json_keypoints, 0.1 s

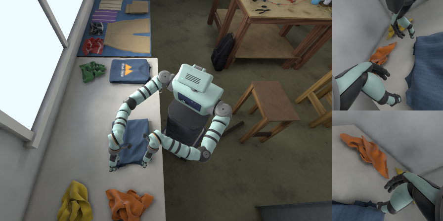R 748 -131 883, 0 0 -100, 94 33 0, 36, tips 13 15 104, 18 63 105, 3 64 105. L 616 0 893, -5 -4 -100, -98 -17 6, 50, tips 13 -8 105, 18 -71 105, 3 -71 105. Base. Camera 820 209 1932, -46 -26 -85, -58 81 6
{"right": {"points": [748.8, -132.0, 1003.0, 721.8, -140.7, 883.0, 774.7, -122.3, 882.9], "thumb": [12.9, 15.0, 104.2], "index": [17.8, 63.4, 104.9], "middle": [3.2, 63.8, 104.8]}, "left": {"points": [622.7, 5.0, 1012.6, 581.6, -6.3, 895.1, 650.6, 5.5, 890.8], "thumb": [12.8, -8.1, 104.7], "index": [18.0, -70.8, 105.3], "middle": [3.4, -70.7, 105.3]}, "base": [0.0, 0.0, 0.000]}

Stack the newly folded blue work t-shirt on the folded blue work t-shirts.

{"right": {"points": [747.4, -134.2, 1002.4, 720.2, -143.5, 882.4, 774.6, -123.8, 882.4], "thumb": [12.9, 13.5, 104.2], "index": [17.8, 65.0, 104.9], "middle": [3.2, 65.4, 104.8]}, "left": {"points": [621.2, 3.2, 1011.8, 579.7, -8.2, 894.1, 650.4, 4.9, 889.9], "thumb": [12.8, -6.5, 104.7], "index": [18.0, -72.4, 105.3], "middle": [3.4, -72.3, 105.3]}}
